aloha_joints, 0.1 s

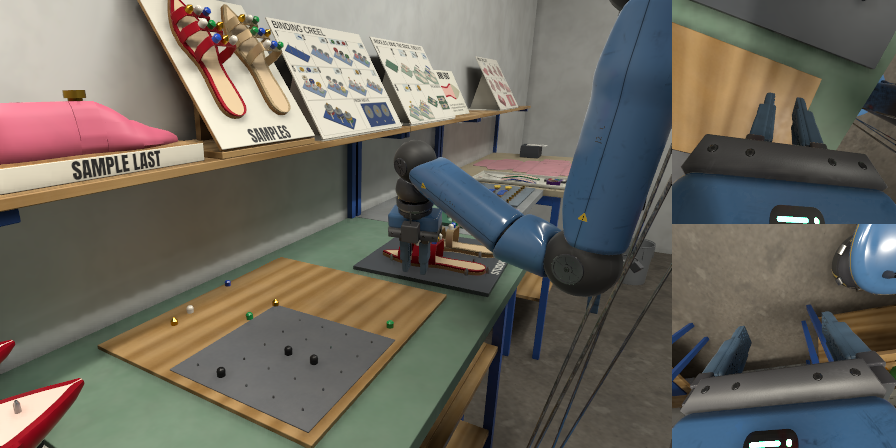R joints 86 0 70 0 -70 -86, 101 -538 647, 0 0 -100, 0 100 0, 94. L joints -17 0 116 12 -109 121, 412 69 900, 4 -22 -97, -99 -17 -1, 25. Torso joints 712. Base. Camera 82 894 1243, 51 -81 -28, -85 -53 0
[-0.295, -0.006, 2.027, 0.211, -1.906, 2.112, 0.27, 1.505, 0.002, 1.220, 0.000, -1.223, -1.505, 1.00, 0.712, 0.000, 0.000, 0.000]

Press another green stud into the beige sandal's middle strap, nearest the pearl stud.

[-0.157, -0.056, 2.049, 0.197, -1.916, 1.984, 0.27, 1.504, 0.002, 1.220, 0.000, -1.222, -1.504, 1.00, 0.712, 0.000, 0.000, 0.000]
